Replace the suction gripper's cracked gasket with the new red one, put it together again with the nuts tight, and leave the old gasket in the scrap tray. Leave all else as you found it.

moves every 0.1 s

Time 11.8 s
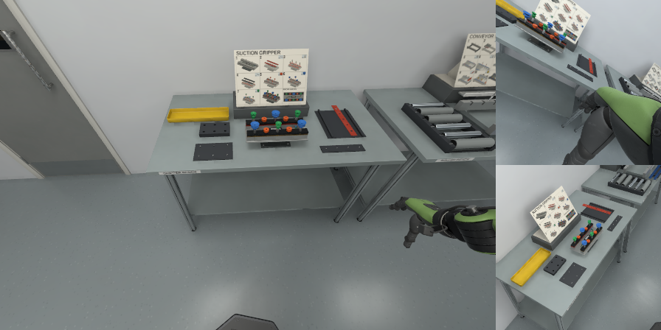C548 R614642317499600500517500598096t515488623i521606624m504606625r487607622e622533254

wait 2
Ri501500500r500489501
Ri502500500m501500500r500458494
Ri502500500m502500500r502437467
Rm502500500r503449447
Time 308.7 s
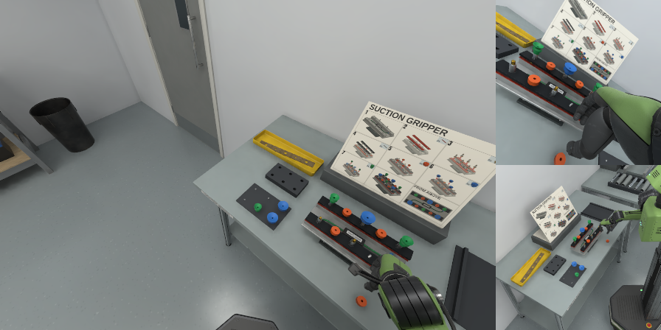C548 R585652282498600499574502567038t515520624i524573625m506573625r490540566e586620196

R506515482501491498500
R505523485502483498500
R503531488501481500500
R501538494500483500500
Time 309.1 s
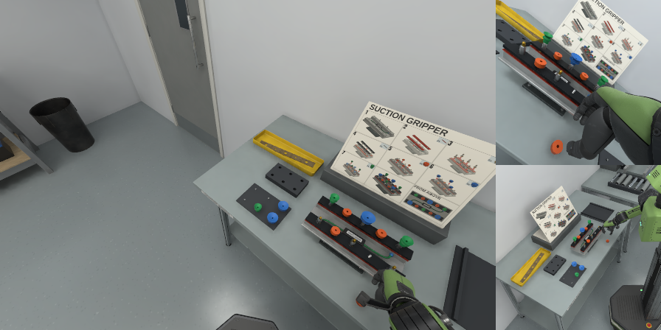C548 R587661276500600500560500580038t515520624i524573625m506573625r490540566e595606186

R499540498500487500500
R499534500500492500500
R499525500500495500500
R500513500
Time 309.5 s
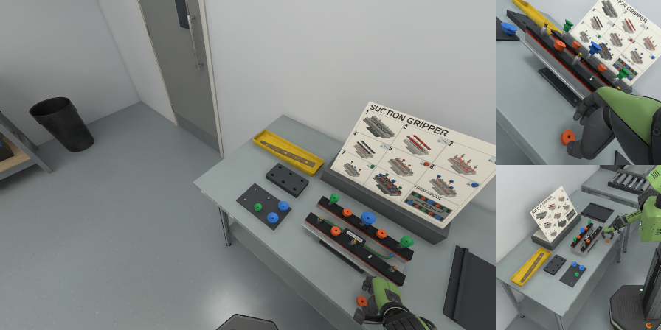C548 R587675275500600499549500587038t515520624i524573625m506573625r490540566e588611182

R500505500
hold
hold
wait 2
R501500500
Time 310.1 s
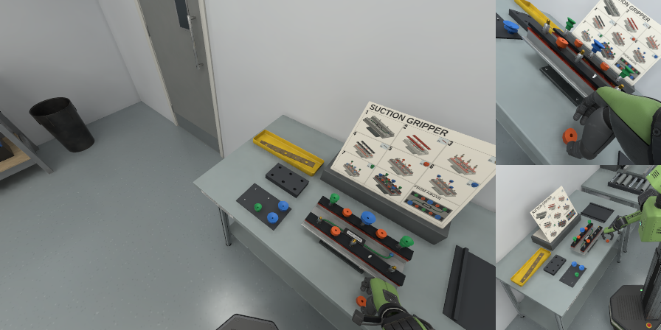C548 R587677275500600500548500588038t515520624i524573625m506573625r490540566e587611182

R502500499
R501500499
hold
hold
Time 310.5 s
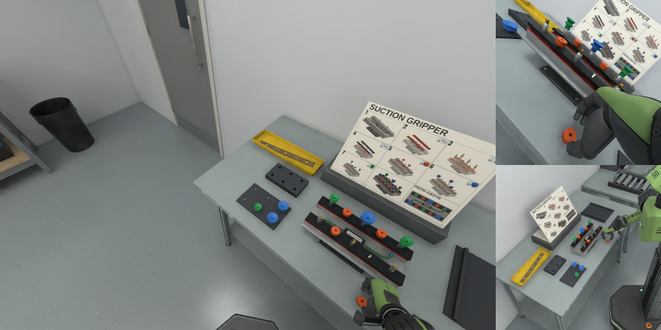C548 R587677275500600500548500587038t515520624i524573625m506573625r490540566e587611182

R499507500500498500500
R498514500501497500500
R498517500
R499514500500499500500
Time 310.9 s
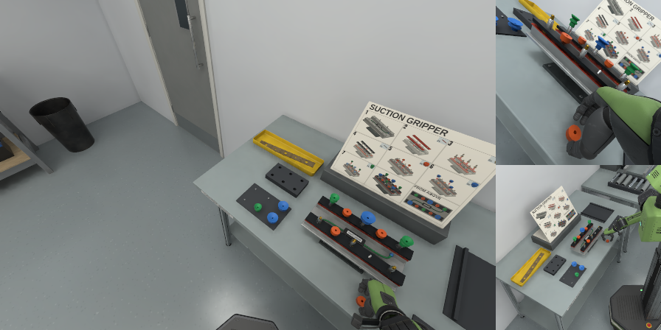C548 R587681275500600500546500589038t515520624i524573625m506573625r490540566e584613182

R500508500500499500500
R500503500
hold
hold
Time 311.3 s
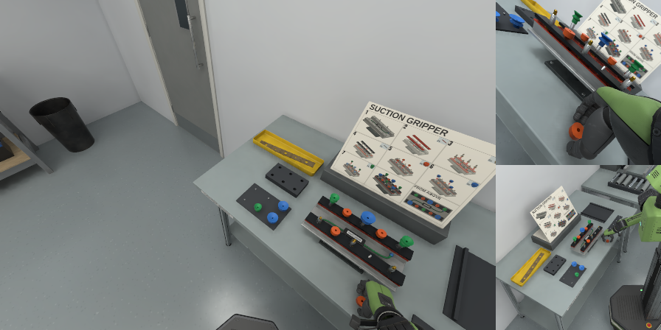C548 R587683275500600500545500589038t515520624i524573625m506573625r490540566e583614182

Rt500504500i500496500m500495500
Rt500505500i500495500
Rt500505500i500495500m500495500
Rt500504500i500495500m500495500
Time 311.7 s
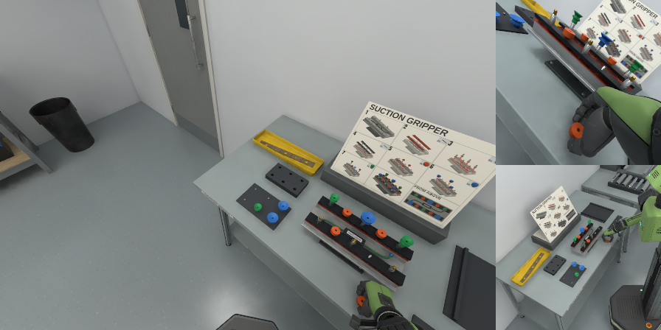C548 R587683275500600500545500589028t515525624i524568625m506568626r490540566e583614182

Rt500504500i500495500m500495500
Ri500495500m500495500
Rt500501500i500495500
Rt500499500i500494500m500500499
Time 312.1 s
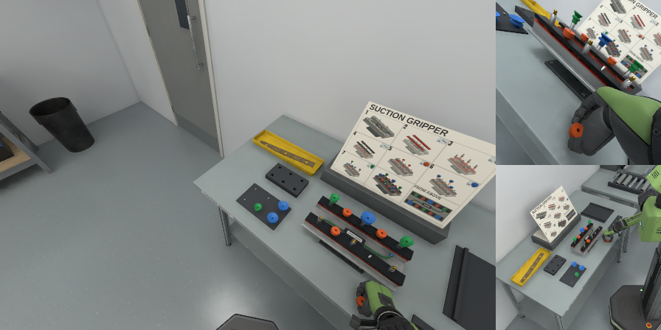C548 R587683275500600500545500589022t515526625i524563626m506564626r490540566e583614182

Rt500504499i500498499m500497499
Rt501511497i499498498m500495498r500500498
Rt501513497i499498498m500494498r500500497
Ri499496499m500495498
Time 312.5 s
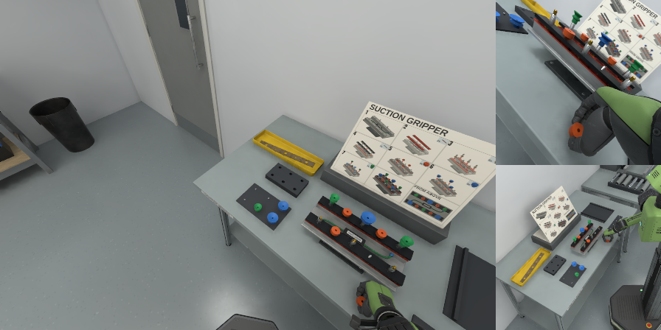C548 R587683275500600500545500589020t515528624i524563625m506563625r490540564e583614182

Rt501510498r500500497
Rr500500497
hold
R500499500r500500497
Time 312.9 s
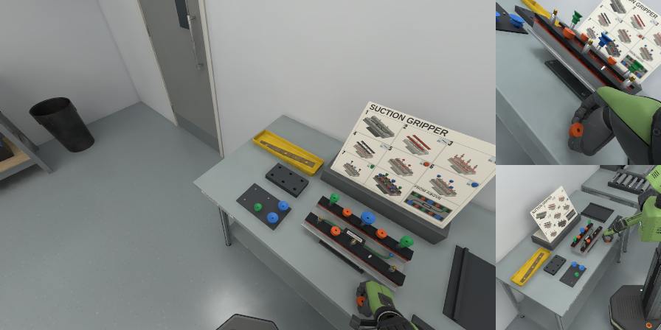C548 R587683275500600500545500589020t515528624i523563625m506564625r490540561e583614182

R500491500500501500500
R500481500500502500500r500501497
R500470501500504500500
R500463503500507500500
